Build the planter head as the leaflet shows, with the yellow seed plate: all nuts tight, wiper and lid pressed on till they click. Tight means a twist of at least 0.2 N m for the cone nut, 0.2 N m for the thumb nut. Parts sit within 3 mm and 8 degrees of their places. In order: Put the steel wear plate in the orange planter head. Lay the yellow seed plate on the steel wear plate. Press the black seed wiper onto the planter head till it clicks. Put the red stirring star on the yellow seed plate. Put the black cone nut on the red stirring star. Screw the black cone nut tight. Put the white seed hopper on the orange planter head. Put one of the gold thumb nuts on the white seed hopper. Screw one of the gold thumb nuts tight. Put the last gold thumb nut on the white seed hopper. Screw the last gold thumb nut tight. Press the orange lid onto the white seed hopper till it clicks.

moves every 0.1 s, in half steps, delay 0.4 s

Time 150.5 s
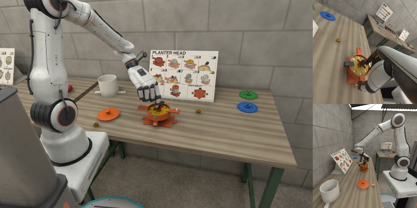C531 R481629471500600500566500425049t520520676i519619676m509562605r486557594l469556585e416504419

R523502512i502502500
R523500502t501500500i501506500
R521500495t502500500i500508501
R519500488i500509501
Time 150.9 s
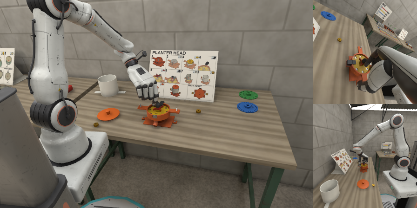C531 R480629475500600500565500424043t520520676i520607676m509562605r486557594l469556585e417505422

R517500483i499512501
R511500476i497514501
R503500473i497514501
R494502470i496512501
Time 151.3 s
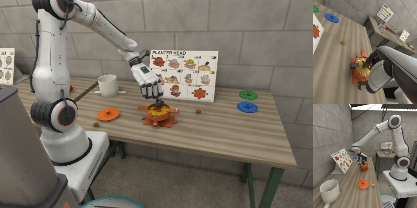C531 R485629477500600500566500425040t521521676i524602675m509562605r486557594l469556585e419506424

R489500477
R492500487i497499500
Ri499496500
Ri500495500
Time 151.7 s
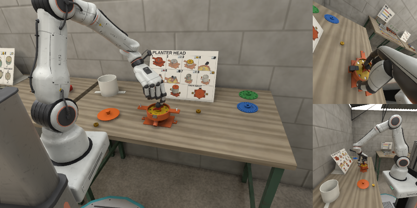C531 R488629474500600501567500426046t521521676i523615677m509562605r486557594l469556585e419505421

R498498499t499500500i501494499
Ri501493499
R491498497t499500500i501492499
R483498494t501500500i501491500
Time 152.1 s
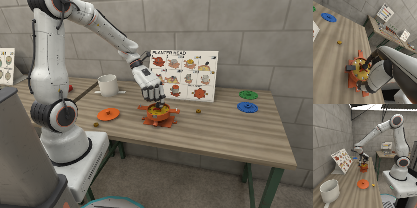C531 R487629471500600501567500425049t521520676i520620677m509562605r486557594l469556585e418504420

R478498496t501500500i501490500
R478498503t499500500i501489500
R481498510i501488499
R485498518i502487499
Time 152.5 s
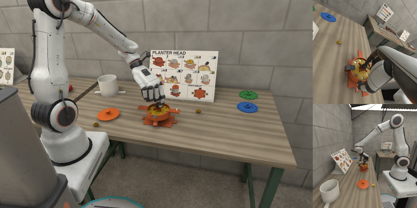C531 R486629471500600500566500425048t521520676i520618676m509562605r486557594l469556585e418504419

R492498523
R497498527i504488500
R507498528
R514500522i502500500
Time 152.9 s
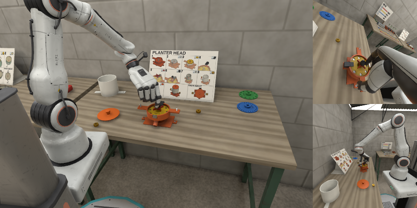C531 R481629471500600500566500425047t520520676i519615676m509562605r486557594l469556585e417504418

R515500512i501504500
R517500506t501500500i500506501
R519500500t502500500i500507501
R519500494i499508501
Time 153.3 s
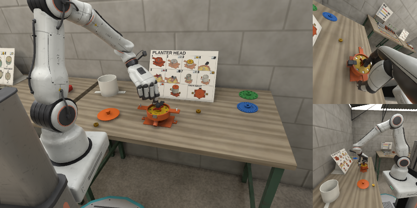C531 R481629476500600500566500425040t520520676i523602676m509562605r486557594l469556585e417505421

R517500487i499510501
R515500482i498512501
R509500475i497514501
R502502471i496515501
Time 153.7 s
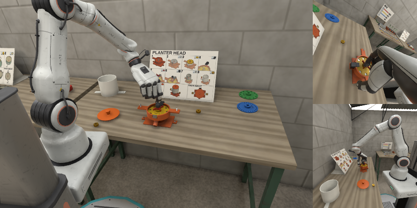C531 R484629478500600500566500425041t521521676i523603676m509562605r486557594l469556585e419506423

R494502470i496513500
R486500474i496506499
Ri498500499
Ri500497500
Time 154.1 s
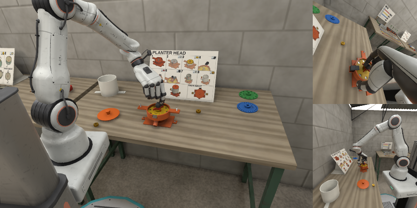C531 R488628475500600501568500426044t522521676i524610677m509562605r486557594l469556585e419506422

Rt499500500i501494500
Rt498500500i502492500
R498500499i502492500
R491500497i502491500
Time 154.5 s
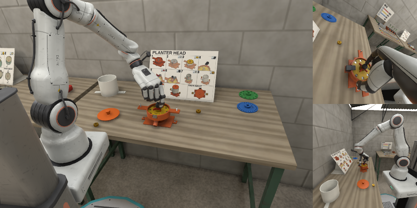C531 R487629471500600501567500425049t522520676i519620676m509562605r486557594l469556585e418504419

R483498494i501490500
R478498496i501489500
R475498498i501488500
R478498496i502487500
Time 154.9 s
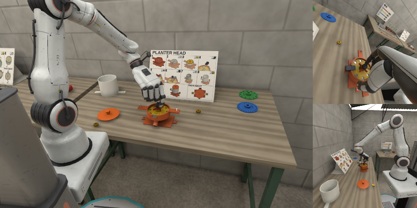C531 R486629471500600500566500425048t520520676i521618676m509562605r486557594l469556585e418504420

R484498492i502488499
R502498488
R524500487i500497499
R539500497i499505501
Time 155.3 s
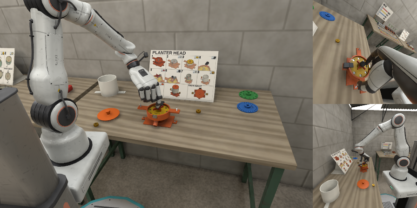C531 R483629470500600500566500425048t520520676i521616677m509562605r486557594l469556585e417504418

R544498513t501500500i499507501
R535498533t502500500i500506501
R517500542i500503500
R498500535
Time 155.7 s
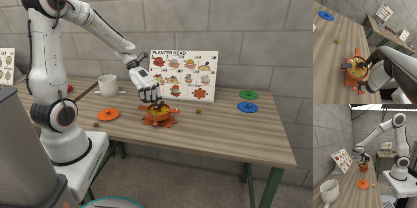C531 R484629467500600500566500425042t520520676i522604676m509562605r486557594l469556585e416503416

R488498523
R487498502
R488500487i500499500
R493500478
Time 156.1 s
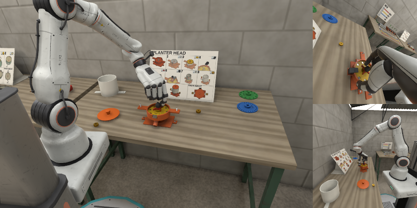C531 R490629475500600500566500425045t522521676i521612677m509562605r486557594l469556585e420506422

R492500476
R488500474
R483500477i497498499
R481500483i497495499
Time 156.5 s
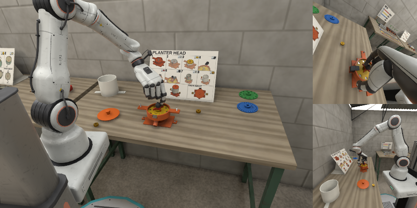C531 R488629475501600501567500426045t522521676i523612677m509562605r486557594l469556585e420506423

R478498490i498493499
R476498496t499500500i499491499
R477500498
R480498497t499500500i502490500
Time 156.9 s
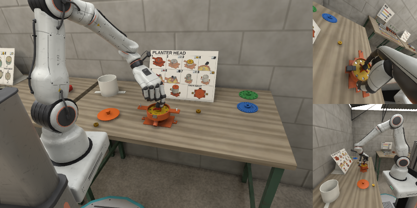C531 R487629471500600501567500426048t522520676i521617677m509562605r486557594l469556585e418504420

R484498492i502491500
R503498486i502494500
R522500485i501500500
R537500498i500504501
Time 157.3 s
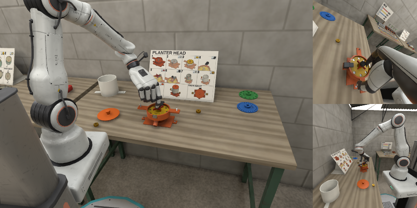C531 R483629470500600501566500425047t521520676i519615676m509562605r486557594l469556585e417504418

R542500513t501500500i500505501
R532498530i500504500
R515498541
R499498538
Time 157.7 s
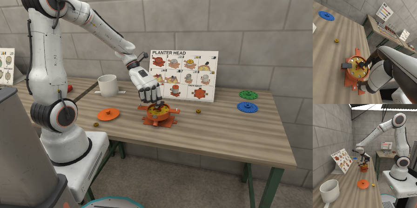C531 R484629467500600501567500425043t521520676i521607676m509562605r486557594l469556585e416503416

R488500521i500499500
R487498502
R488498487
R490498480
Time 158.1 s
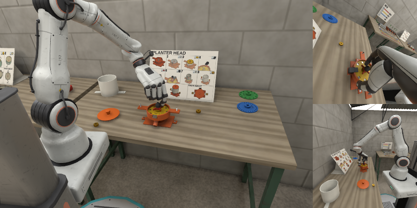C531 R490629473500600500566500425046t521521676i521613676m509562605r486557594l469556585e420506422

R492500476
R488500473
R483500475
R479500482i497494499
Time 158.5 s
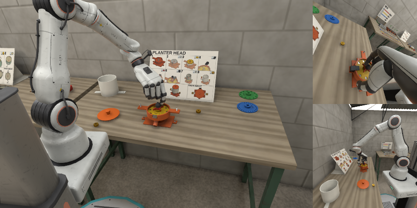C531 R488629476501600501567500426046t521520676i523612677m509562605r486557594l469556585e420506423

R478498490i498492499
R478498496i499491499
R477498498t499500500i501490500
R478498496i502489500
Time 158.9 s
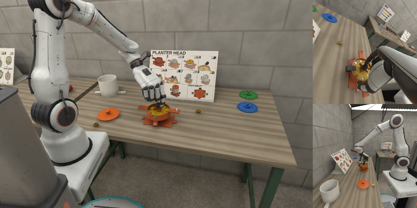C531 R487629471500600501567500426048t521520676i522618677m509562605r486557594l469556585e418504420

R484498490
R503498486
R524498485i500502500
R539498499i500505500
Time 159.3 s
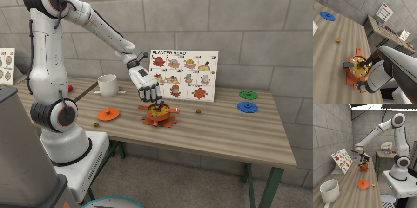C531 R483629470500600500566500425047t521520676i519615676m509562605r486557594l469556585e417504418

R544500513
R533500533t501500500i500503500
R517500542
R498498535
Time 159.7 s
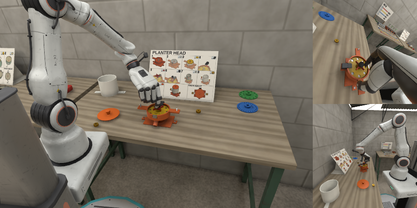C531 R484629467500600501567500425043t521520676i521608676m509562605r486557594l469556585e416503416

R489498519
R485498501
R488500487
R492500480i500499500
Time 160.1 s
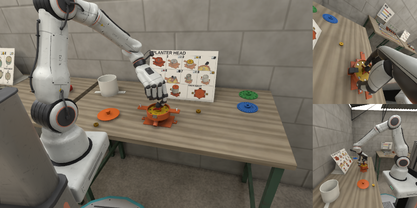C531 R490629475500600500566500425045t521520676i521612676m509562605r486557594l469556585e420506422

R492500476
R488500474
R483500475i497498500
R479500482i497495500
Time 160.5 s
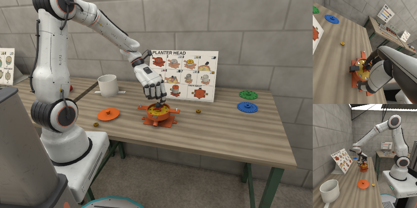C531 R488629475501600501567500426045t521520676i523612676m509562605r486557594l469556585e420506423

R476500489i498493500
R476500496t499500500i499491500
R477498498i500489499
R480498495i502489499
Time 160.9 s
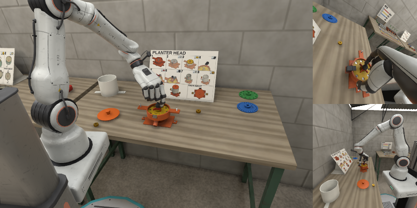C531 R487629471500600501567500426048t521520676i521617677m509562605r486557594l469556585e418504420

R486500491t499501500i502491499
R503500484i502495500
R526498481i501501500
R548494483t501500500i501505501
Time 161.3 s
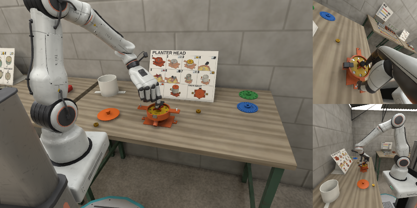C531 R482629470500600500566500425046t521520676i519613676m509562605r486557594l469556585e416504418

R559492489t502500500
R540488495i500503500
R513488498
hold
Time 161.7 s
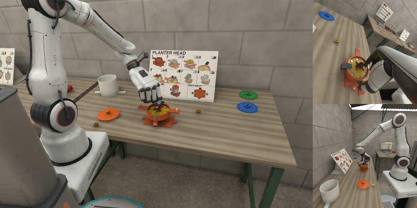C531 R485629467500600501567500425043t520521676i522607676m509562605r486557594l469556585e416503416

R498496499
hold
hold
R499500497
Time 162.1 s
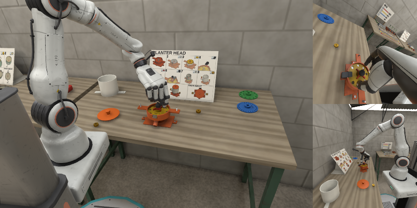C531 R492627466500600501566501425045t522521676i522611676m509562605r486557594l469556585e419504416

Rt500496501i501506502m499499506
Rt500485502i504513503m498501529
Rt500474501i506524502m498531558
Rt500474499i508529499m500577560
Rt500480498i508520498m502572536
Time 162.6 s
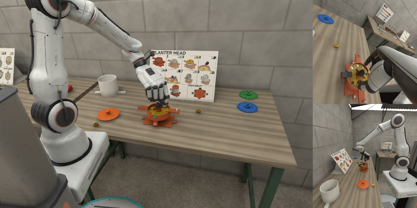C531 R492626466500600500566500425045t522521676i522612676m509562605r486557594l469556585e418504416

Rt500489498i505509498m502549509
Rm501520500
hold
hold
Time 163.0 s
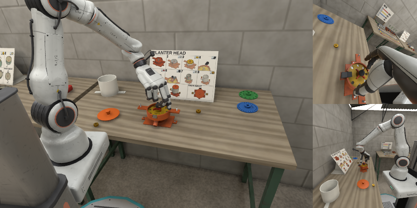C531 R492626466500600500566500425103t522495677i528640679m507598669r486557594l469556585e418504416

hold
R499500497t500507502i500497501m500497500
R499502496498500499500t500513502i500491501m500491500
R499502496t500515501i500488500m500488500
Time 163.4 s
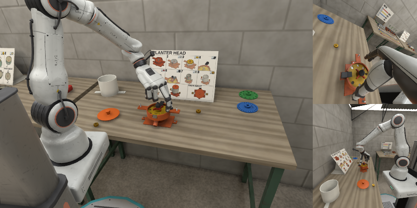C531 R492626466500600500566500425136t522484675i533648677m509649678r486557594l469556585e418504416

R499502497t500511499i501491499m500488500
R498504499t499509499i501491499m500488500
R500504500t499511500i500488500m500488500
Rt500514500i500487500m500488500
R501502498t500512500i500487500m500488500
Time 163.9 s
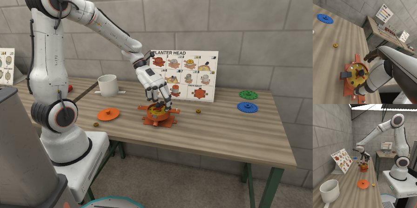C531 R492627465500600500566499425116t522499677i533635678m509638678r486557594l469556585e418504416

Rt500510500i500488500m500488500
R498502499t500510500i500488500m500488500
R498502499t500509500i500488500m500488500
R499504497t500509500i500488500m500488500
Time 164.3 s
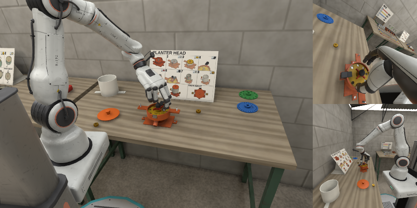C531 R492628465500600500566499425086t521514677i534620678m509622678r486557594l469556585e419504417

Rt500509500i500488500m500488500
Rt500509500i500495500m500495500
R500498500t500503500i500495500m500495500
Rt500503500i500495500m500495500
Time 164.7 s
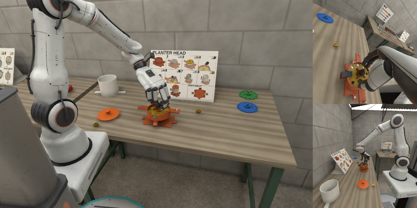C531 R492629465500600500566499425057t521526676i534604678m509606678r486557594l469556585e419504417

Rt500504500i500495500
Ri500495500m500495500
Rt500505500i500495500m500495500
Rt500505500i500495500m500495500
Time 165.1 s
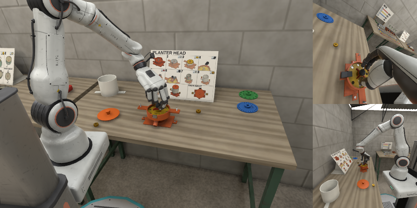C531 R492629465500600500566499425039t521535677i534594678m509596678r486557594l469556585e419504417

Rt500505500i500495500m500495500
Rt500505500i500495500m500495500
Rt500505500i500494500m500495500
Rt500500499i500499500m500495500
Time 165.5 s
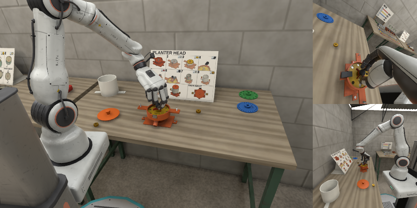C531 R492629465500600500566499425027t521540677i534587678m509589678r486557594l469556585e419504417

Rt500502499i499497499m500499499
Rt501512497i498493497m500496497r500500498l501500498
Rt502520495i498489496m500493496r500500496l501500496
Rt502521494i498489496m500492496r500500496
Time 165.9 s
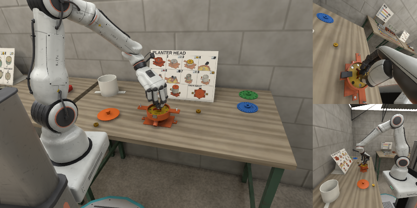C531 R492629465500600500566499425018t521544677i534583679m509583678r486557594l469556585e419504417

Rr500500496l501501496
R499498497500502500500m499492497r500500496l501501496
R499498497500514500500r500501496
R498498499500528500500r500501496l500501497
R498498499500534500500t502522493i497488496m500492496r500501496l500501497
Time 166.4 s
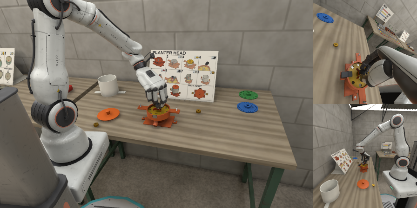C531 R492629465500600500566499425015t521546676i534582678m509582677r486557590l470556581e419504417

R499498497500534500500t503520494m500492497r500501496l500501497
R499498497502534501500t504523493i497487496m500491496r499501497l500501497
R499498497502536501500t504521494r499501497
R499498497499534502500t504520494i498488496m500492497r499502498l500501498
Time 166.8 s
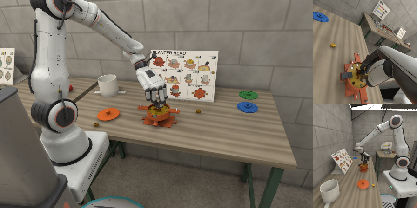C531 R492629465501600500558499419015t520546676i534582678m508582677r486558585l470557577e421505420

R499498497499534502500
R499498497500534500500t504519494i498489496m499493497r500502499
R499498497500534500500
R499498497500534500500t505521494i497489496m499492496
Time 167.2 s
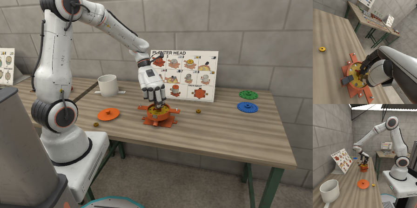C531 R492629465501600500538500407014t520546676i534582678m509582677r486559581l469559573e425507424

R499498497502534501500t506523493i496488496m500491496
R499498497502534501500t507526491i496487495m500490495
R499498497499536502500t507524492m500491496
R499498497499534502500t507526492i497486495m500490496
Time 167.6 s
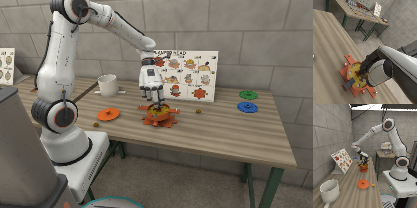C531 R491629465501600499513499401014t519546676i535581678m509582677r486561579l469559572e430510428

R499498497502534501500t507527491i497485494m500489495
R499498497502534501500t508527491
R499498497500536500500m499489495
R499498497500536500500
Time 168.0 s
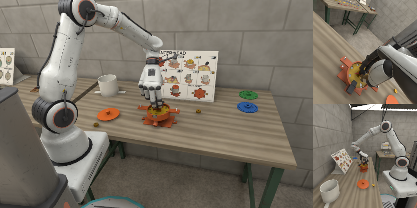C531 R492629465500600499483499401014t519547676i534582678m509581677r486561579l469559572e434513431

R499498497500534500500
R497498497502534501500
R497498497502534501500t511527491
R497498497500526500500
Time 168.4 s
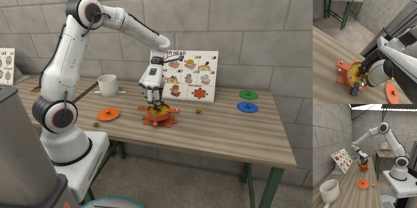C531 R492629466500600499458499409013t518547676i535581678m509582677r486561579l469559572e439516432

R496498499500516500500
R496498499502512501500
R497498497502512501500t513527491
R498498499500498500500
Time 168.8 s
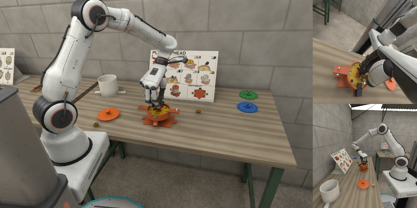C531 R492629466500600499437499423013t517547676i535580678m509582677r486561579l469559572e442517431

hold
hold
hold
hold
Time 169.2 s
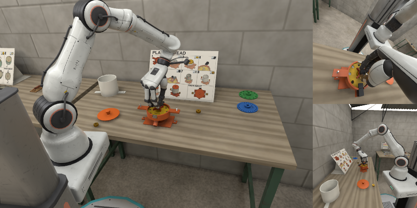C531 R492629466500600500429499430013t518547676i535580678m509582677r486561579l469559572e444518431

Rt511524492i496487495m499490495
Rt505510497i498495498m500496498
Rt500499500i500501500m500501500
Rt500499500i500501500
Rt501498500i500501500m500501500
R499498497500502500500t501498500i500501500m500502500
Rt501496500i500504500m500505500r500500501l500500501
Rt502492500i499512499m500510500r500499502l500499502
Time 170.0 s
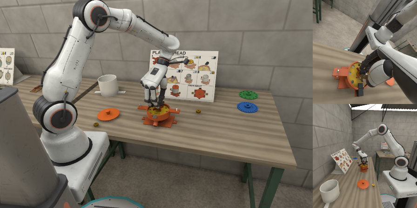C531 R492629466500600499432499427015t518546676i536582678m509583678r486561579l469559572e443518431

Rt502495500i498509500m500508500r500497509l501497507
Rt502499500r500498506l501498505
Rt501502500l501498507
Rr500498505l501499506
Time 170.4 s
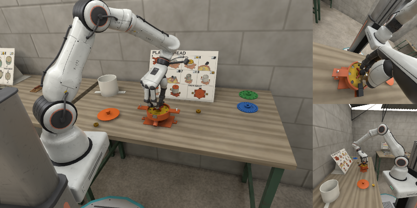C531 R492629466500600499431499428022t518542676i536585678m508586678r486561580l469559572e443518431

Rl501499505
Rr500499504
Rr500500502
Rt500498500i500502500m500502500r500501502
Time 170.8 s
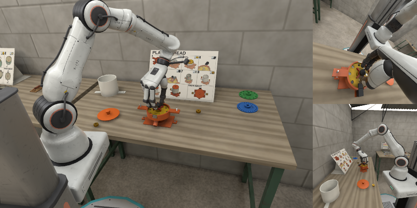C531 R492629466500600499431499428034t521539676i534594678m509594678r486558587l469556581e443518431

R498480499t501492500i500508500m500508500
R497456501t501498500i500502500m500502500
R483452517500490500500t500495500i500505500m500505500
R461466539500476500500t500498500i500501500m500502500
R444482557498468499500t500492500i500507500m500508500
